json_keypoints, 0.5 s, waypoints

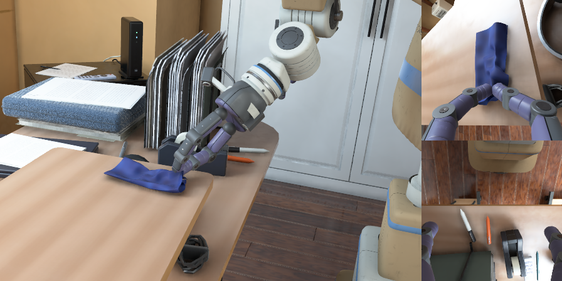R 339 -72 951, 0 0 -100, 0 100 0, 126, tips 0 -74 146, 0 74 147. L 416 371 921, 53 50 -68, -5 -79 -61, 0, tips 0 8 145, 0 -6 146. Camera 192 1032 1222, 25 -90 -35, -95 -29 7
{"right": {"points": [339.1, -72.3, 1071.1, 338.7, -145.5, 951.2, 338.8, 0.6, 951.0], "thumb": [0.0, -74.4, 146.1], "index": [0.0, 73.6, 146.7]}, "left": {"points": [351.9, 311.4, 1003.1, 415.3, 363.6, 915.0, 416.3, 379.3, 927.2], "thumb": [0.0, 8.4, 145.3], "index": [0.0, -6.4, 145.9]}}

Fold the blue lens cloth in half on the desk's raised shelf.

{"right": {"points": [338.7, -71.5, 1071.1, 338.4, -144.6, 951.2, 338.5, 1.5, 951.1]}, "left": {"points": [353.0, 325.9, 1014.4, 414.4, 349.1, 912.4, 416.3, 381.7, 927.2], "thumb": [0.0, 16.6, 146.3], "index": [0.0, -15.6, 146.5]}}
